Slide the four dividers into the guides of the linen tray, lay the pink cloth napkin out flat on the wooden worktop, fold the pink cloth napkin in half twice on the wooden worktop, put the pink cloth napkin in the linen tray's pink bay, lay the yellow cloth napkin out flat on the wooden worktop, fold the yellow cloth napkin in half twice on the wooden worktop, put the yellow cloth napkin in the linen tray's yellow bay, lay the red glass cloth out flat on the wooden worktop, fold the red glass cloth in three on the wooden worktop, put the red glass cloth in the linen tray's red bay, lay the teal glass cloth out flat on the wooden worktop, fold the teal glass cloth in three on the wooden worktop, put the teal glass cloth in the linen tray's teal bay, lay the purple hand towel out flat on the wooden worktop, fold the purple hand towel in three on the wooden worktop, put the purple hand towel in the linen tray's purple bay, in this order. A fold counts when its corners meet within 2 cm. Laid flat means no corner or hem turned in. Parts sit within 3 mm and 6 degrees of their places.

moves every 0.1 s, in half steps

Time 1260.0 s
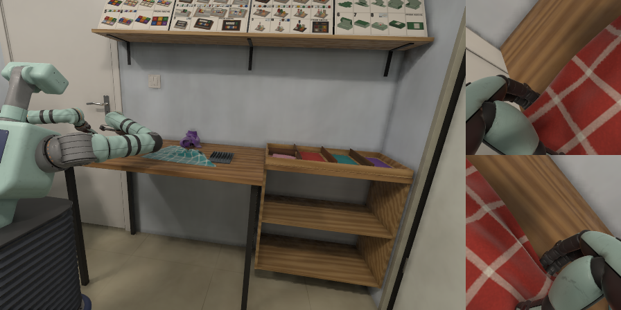C515 R352581564501600499515501599040t513512605i517565605m504564605e409555501 L300581573500600498485498401062t513499605i518426605m503423605e225543524

L500502500496500500500
Lt500499500i500501500
hold
Rm500499500
Li500501500
L500502496
L499502494498498500500i500499500m500500501
L499502494t500501499i500495500m500497500
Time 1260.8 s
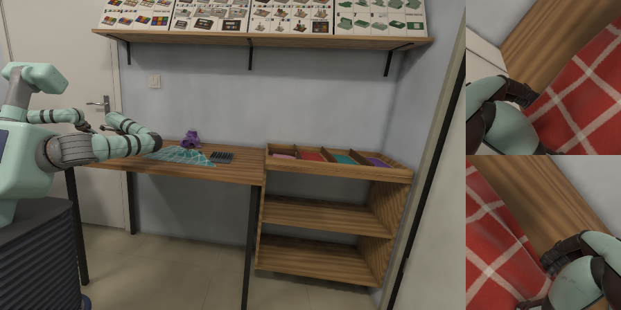C515 R352581564501600499515501599040t513512605i517565605m504563605e409555501 L299581573500600497486497401061t513499605i518427605m504424605e226542524

L499502494500498500500t500502499i500494500
L499502492t500504499i500493500m500495500
Lt500503500i500495500
L499500494t500504500i500495500m500495501
L499502494i500495500m500495501
